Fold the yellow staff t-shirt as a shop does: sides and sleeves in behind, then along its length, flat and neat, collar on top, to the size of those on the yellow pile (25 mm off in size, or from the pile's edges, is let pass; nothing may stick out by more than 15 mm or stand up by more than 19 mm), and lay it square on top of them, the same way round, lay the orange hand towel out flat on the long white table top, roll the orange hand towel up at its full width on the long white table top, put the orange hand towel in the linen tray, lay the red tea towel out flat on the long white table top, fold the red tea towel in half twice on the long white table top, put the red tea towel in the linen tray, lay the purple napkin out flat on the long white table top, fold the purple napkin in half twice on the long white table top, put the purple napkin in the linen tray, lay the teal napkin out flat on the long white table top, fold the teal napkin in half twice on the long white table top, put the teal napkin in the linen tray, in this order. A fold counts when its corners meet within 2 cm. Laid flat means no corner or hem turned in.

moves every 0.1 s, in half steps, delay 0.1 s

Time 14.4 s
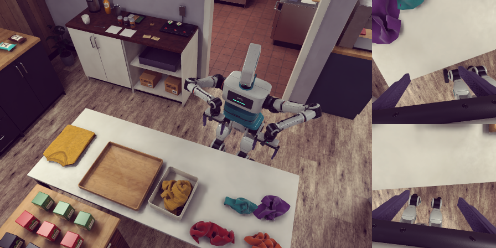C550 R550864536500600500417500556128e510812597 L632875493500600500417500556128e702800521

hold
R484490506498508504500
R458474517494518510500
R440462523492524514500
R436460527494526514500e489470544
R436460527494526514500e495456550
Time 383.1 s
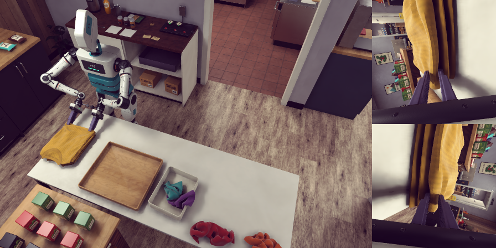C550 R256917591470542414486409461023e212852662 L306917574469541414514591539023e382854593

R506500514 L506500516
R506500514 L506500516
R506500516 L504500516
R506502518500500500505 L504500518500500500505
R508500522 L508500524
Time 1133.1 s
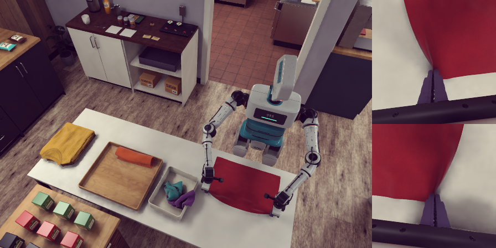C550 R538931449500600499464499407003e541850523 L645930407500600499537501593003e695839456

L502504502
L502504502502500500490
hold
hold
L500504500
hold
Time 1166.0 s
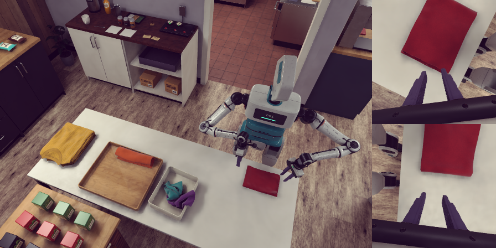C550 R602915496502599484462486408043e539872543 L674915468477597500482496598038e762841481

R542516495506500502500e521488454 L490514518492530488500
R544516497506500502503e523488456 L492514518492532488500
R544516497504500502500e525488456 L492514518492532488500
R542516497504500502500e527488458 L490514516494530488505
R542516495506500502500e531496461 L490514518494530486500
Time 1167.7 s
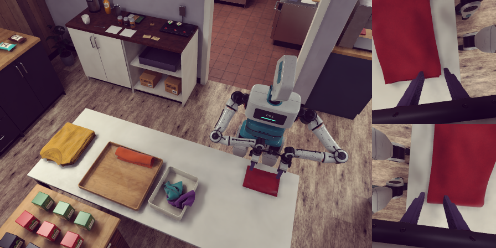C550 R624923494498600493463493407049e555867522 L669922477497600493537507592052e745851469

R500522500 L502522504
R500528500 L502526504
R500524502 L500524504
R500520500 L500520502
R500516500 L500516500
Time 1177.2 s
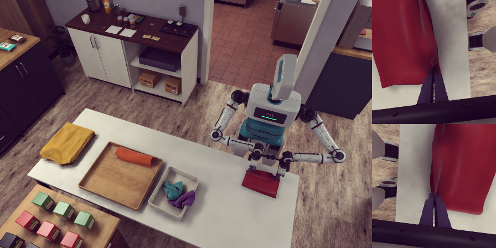C550 R622930489498600493464493407005e556867525 L667929473497600493537507593003e743852472

R490502480 L494502478 B490500500
R490502478 L494502476 B488500500
R490502476 L492502474 B487500500
R490502474 L492502472 B487500500
R488502474 L492502472 B487500500
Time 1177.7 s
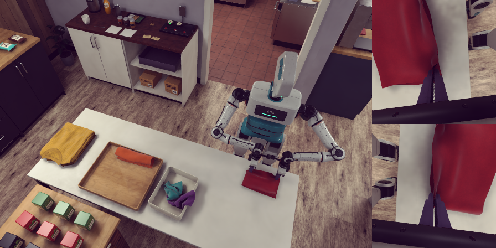C550 R622930489498600493464493407005e559866530 L667929473497600493537507593003e743852476

R488502472 L490502470 B486500500
R488502470 L489502468 B485500500
R488502470 L489502468 B484500500
R485502468 L489502466 B483500500
R485502468 L489502466 B483500500
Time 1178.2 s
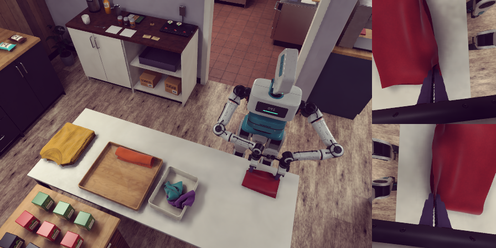C550 R622931489498600493464493407005e562864536 L667929473497600494537507593003e743852483

R487502468 L489502466 B484500500
R487502468 L489502466 B484500500
R485502468 L489502466 B484500500
R485502468 L489502466 B484500500
R488502470 L489502468 B484500500
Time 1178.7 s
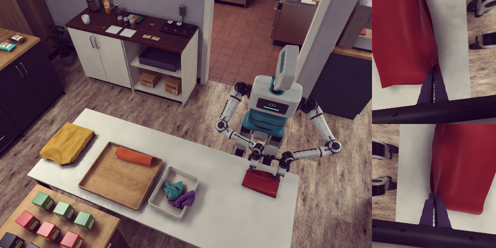C550 R622930489498600493464493407005e567862542 L667929473497600494537507592003e742852489

R488502470 L489502468 B484500500
R488502470 L489502468 B485500500
R488502472 L490502470 B486500500
R488502474 L492502472 B486500500
R490502476 L492502474 B487500500
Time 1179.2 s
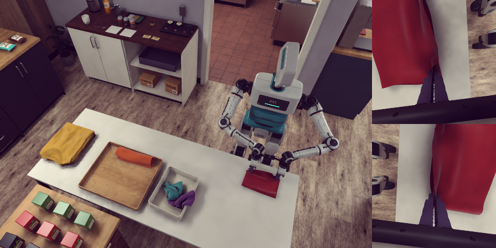C550 R622930489498600493464493407005e572861548 L667929473497600494537507593003e740852495

R490502478 L492502476 B488500500
R492502480 L494502476 B489500500
R492502482 L494502480 B490500500
R492502484 L496502482 B492500500
R494502486 L496502484 B493500500
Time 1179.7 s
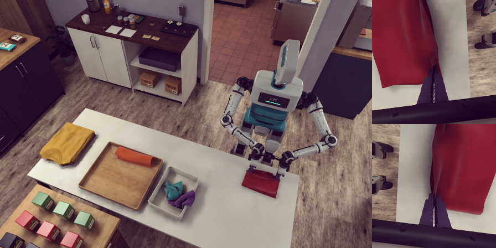C550 R622930489498600493464493407005e576859552 L667929473497600493537507593003e739852500

R494502488 L496502486 B494500500
R496502490 L498502490 B495500500
R496502492 L498502492 B497500500
L500502494 B498500500
hold
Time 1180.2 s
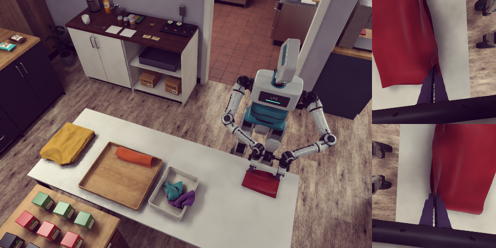C550 R622930489498600493464493407005e578859553 L667929473497600493537507593003e739852502

hold
hold
R506500518 L506500516500500500500
R515500534 L515500534
R517502542 L517500542
R515500542 L517500542
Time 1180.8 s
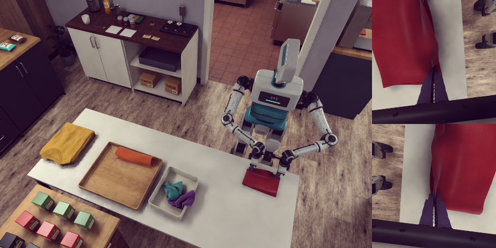C550 R624930494498600493464492407005e576861555 L669929478496600493537508592003e743852503

R515502542 L517502540
R517502544 L517502540
R515500542 L517502540
R515502542 L517502540
R517502542 L517502542
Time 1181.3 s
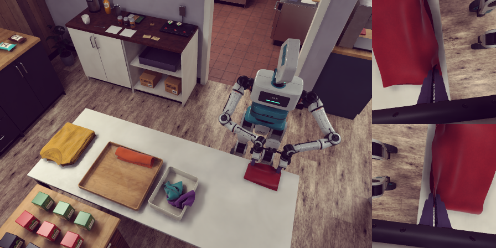C550 R629930505498600493464492407005e573864559 L674929489496600493537508592003e749853505

R515502538500500500500 L517502540500500498515
R508502524494502500500 L510504524492500500505
R502502508488502502500 L504504512484500504510
R500500502486500502500 L502504506482500508500
R500498500484500500500 L502502504480500508500
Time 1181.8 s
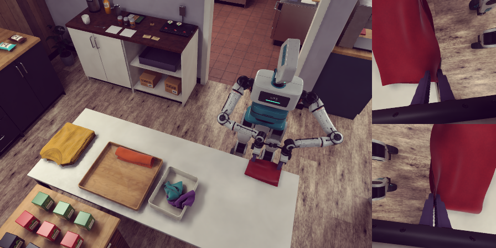C550 R631930512497599486463486408005e570866562 L677929496494599485537516592018e755854508

R500498500484500500500 L500502506480500508500
R500500500484500500500 L500502506480500508514
R502500498484500500500 L502504504480500508500
R502500498484502500500 L502506506482500506507
R500500500484502502500 L502506506482500506500
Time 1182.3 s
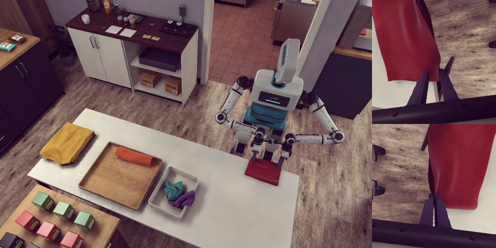C550 R631930512496596471463472411005e567868566 L677930498487593467535536587034e759856512

R498500500484502500500 L502506504480500508508
R500500500482502500500 L502506506480500508500
R500500500482500500500e490502510 L502508506482500506507e508512512
R500500500484500500500 L502506506482500506500e506512512
R500498498486502500500 L502506504482500506500e506514514
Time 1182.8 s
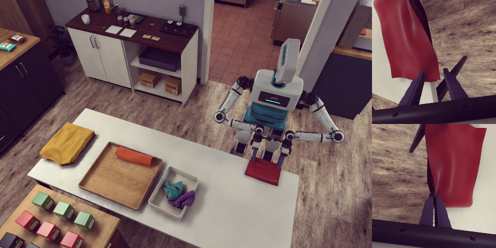C550 R631930512495590456462458418005e565869569 L678932499480585451532553579050e762860516

R500498500490502500500 L502504504488500504500
hold
hold
hold
hold
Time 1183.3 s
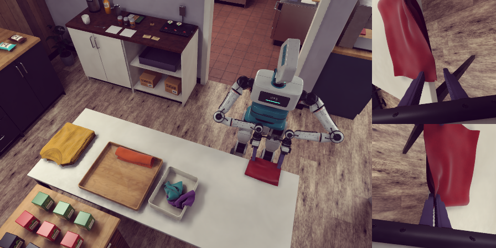C550 R631930512494587451461453421005e565870570 L678933500478581445530559575050e763861518

L498498496500500500492
L496496494500500500483
L496494492
L498494492500500500475
L498496494
L498496494500500500490
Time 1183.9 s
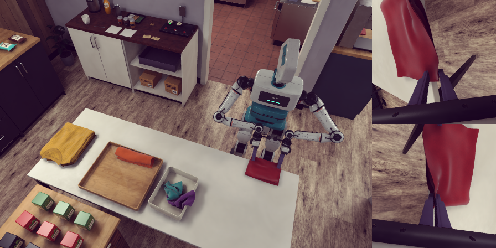C550 R631930512494587451461453421005e565870570 L677932498478581445530559575025e762861517

L498494492500500500490
L498494492500500500494
L498494494
L498494494500500500497
L498494496
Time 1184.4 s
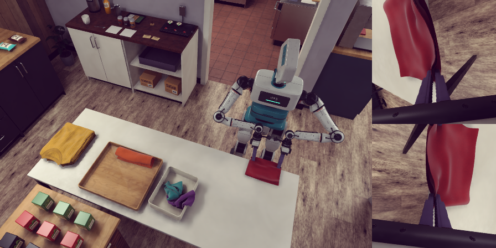C550 R631930512494587451461453421005e565870570 L677930497478581445530559575004e762860516

hold
L500498498
L500498498
L500498498
hold
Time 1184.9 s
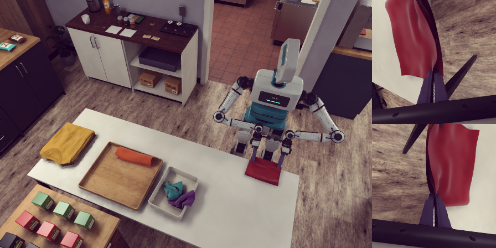C550 R631930512494587451461453421005e565870570 L677929496478581445530559575004e762859516

hold
hold
L500504504498500502511
L500508510498500502526
L502510512496500502500
L500508510496500502527
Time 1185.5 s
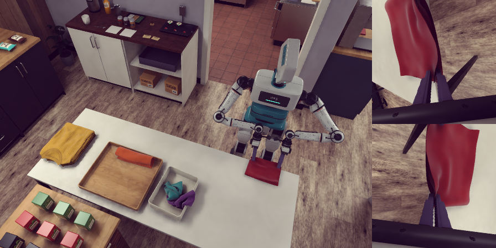C550 R631930512494587451461453421005e565870570 L677931497477579443530561573030e762861517

L500504504494500502500
L498502498494500502511
L498502496494500502500
L498502494492500502510
L500502494492500502500
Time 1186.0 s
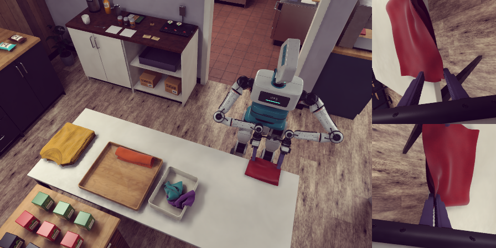C550 R631930512494587451461453421005e565870570 L676931497476575439528566570061e762863519

L500502494494500502509
L496504488494500502500
L494510482494500502509
L492512482496500502500
L494514484496500502500
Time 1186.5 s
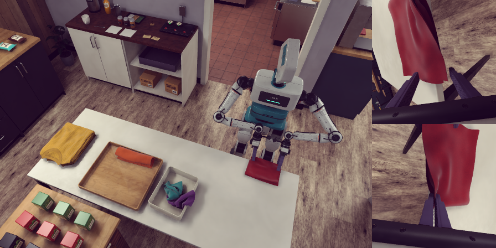C550 R631930512494587451461453421005e565870570 L675934494474571435527570566079e762864519

L496512490
L498512496
L498510500
L500510500
R502500506 L502506506
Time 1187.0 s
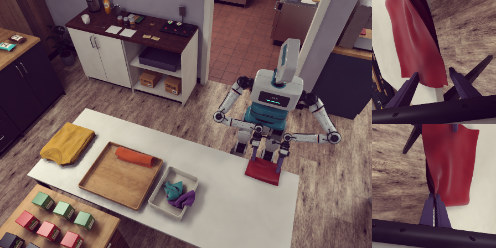C550 R631930512494587451461453421005e565870570 L674937492474570434527571565079e761866520

R504500510 L504502510
R506502512 L506500512
R506502512 L506500514
R504500512 L504502514
R504500512 L504500512
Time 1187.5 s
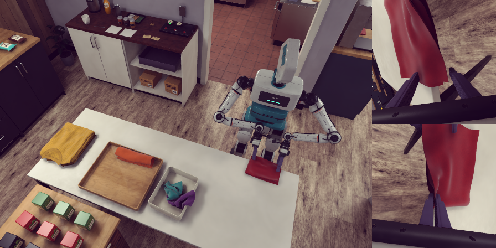C550 R632930515494587451461453421005e565871571 L676937496474570434527571565080e762866521

L502494506
R502500502 L500490500500500500492
L498488496e498492490
L498490492500500500484
L496492490
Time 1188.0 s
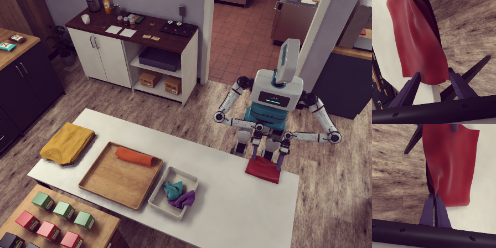C550 R633930516494587451461453421005e565871571 L676935496474570434527571565063e762865520

L496494492500500500490
L496494492500500500491
L496492490
hold
hold
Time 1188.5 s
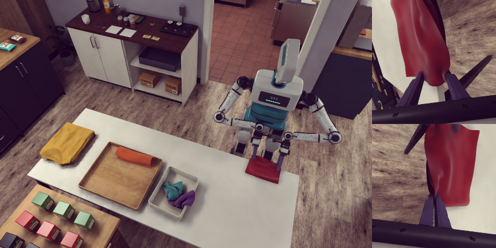C550 R633930516494587451461453421005e565871571 L675933493474570434527571565054e761864519

hold
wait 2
L502502504500500500510
L502504510500500500520
L502506512
L500506508
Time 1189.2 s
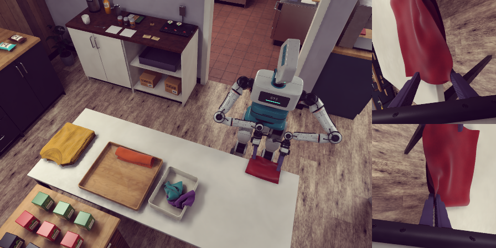C550 R633930516494587451461453421005e565871571 L675934495474570434527571565075e762865519

L498504498
L494502486
L492502482
L494502484500500500491
L500496498
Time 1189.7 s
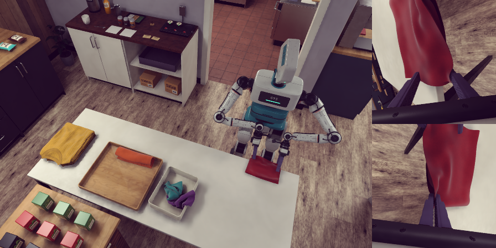C550 R633930516494587451461453421005e565871571 L674935493474570434527571565075e760865519

L504488510500500500481
L506488516
L506488516500500500492
L506490514
L504492510500500500492
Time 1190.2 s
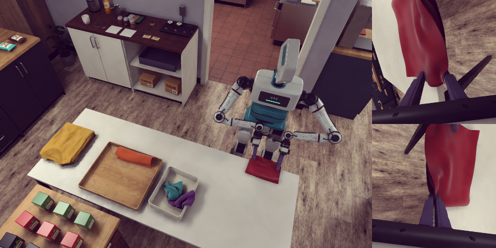C550 R633930516494587451461453421005e565871571 L675932495474570434526571565047e762865519

L504492508
L504492508
L502494504
hold
hold
